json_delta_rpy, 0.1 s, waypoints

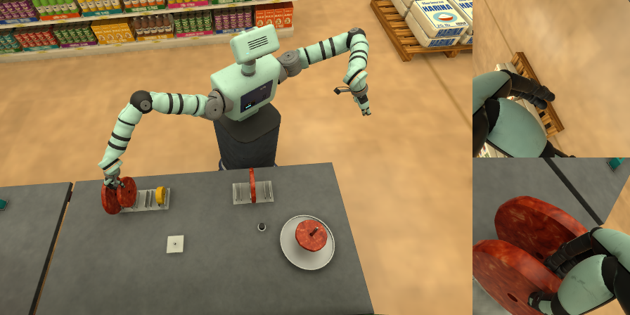R 69 -774 988, 13 23 -97, -49 -83 -26, 16, tips 13 24 104, 19 53 105, 5 52 106. L 437 343 1138, -28 53 -80, -93 6 36, 75, tips 13 4 104, 20 -83 106, 5 -83 105. Base. Camera 822 -526 2051, -46 23 -86, 55 83 -6

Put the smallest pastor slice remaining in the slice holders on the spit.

{"right": {"position": {"x": -0.2, "y": 0.5, "z": 1.5}, "grip": 0.02, "thumb": {"thumb_x": 1.7, "thumb_y": 19.0, "thumb_z": -6.5}, "index": {"index_x": -1.2, "index_y": -9.9, "index_z": -3.2}, "middle": {"middle_x": -0.5, "middle_y": -10.5, "middle_z": -4.5}}, "left": {"position": {"x": 0.0, "y": 0.8, "z": -0.3}, "rotation": {"roll": 0.0, "pitch": 0.0, "yaw": 0.2}, "thumb": {"thumb_x": -0.5, "thumb_y": 1.0, "thumb_z": 0.1}, "middle": {"middle_x": 0.0, "middle_y": 0.1, "middle_z": 0.0}}}
